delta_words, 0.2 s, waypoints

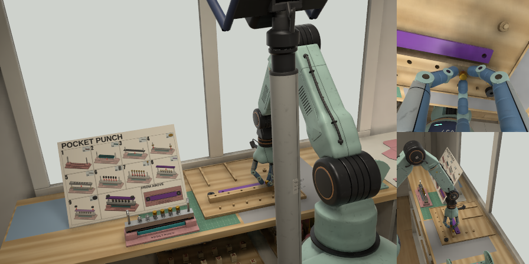R 199 736 1256, 0 100 0, 100 0 -7, 20, tips 0 -17 147, 16 9 147, -16 9 147. Base. Camera 787, -3 38 92, 100 7 0

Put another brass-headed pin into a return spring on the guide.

R right 0 tipaway 0 close 20t500508500i493496500m507496500 B500500500
